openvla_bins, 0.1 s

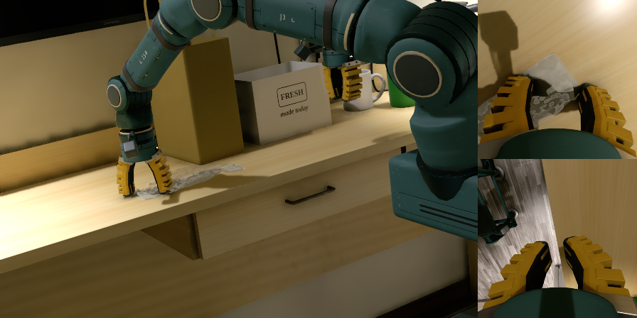R 219 -135 1652, 14 96 26, -50 -15 85, 18. L -183 58 1572, 13 96 26, -97 8 21, 53. Camera 444, -14 -96 -26

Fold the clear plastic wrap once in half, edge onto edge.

128 128 128 128 128 128 47 128 122 127 129 138 132 150
